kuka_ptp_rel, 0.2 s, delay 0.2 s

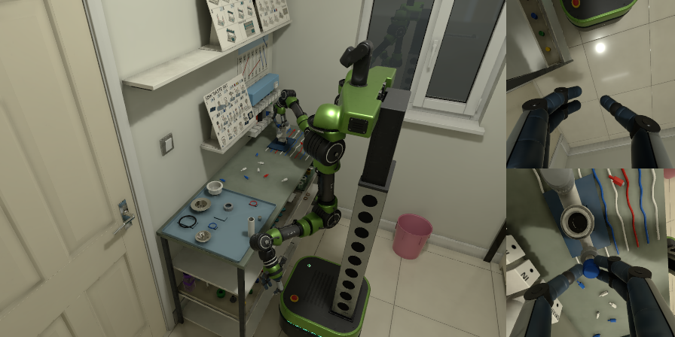R joints 39 36 80 15 -82 159, 589 -591 962, -4 3 -100, -96 26 5, 14, tips 0 -17 145, 12 13 146, -12 14 146. L joints 58 -17 114 -40 -103 -86, 160 478 764, 0 0 -100, -94 35 0, 26, tips 0 22 146, 12 -21 146, -12 -21 146. Torso joints 607. Base. Camera -169 1314 1980, 37 -74 -56, -89 -45 0

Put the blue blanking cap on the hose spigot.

R: PTP_REL {A1 -0.01, A2 0.33, A3 -0.08, A4 0.01, A5 -0.08, A6 0.04}
R: GRIP(0.0)
L: PTP_REL {A1 -0.11, A2 0.00, A3 0.02, A4 -0.03, A5 -0.08, A6 0.07}
L: GRIP(26.1)
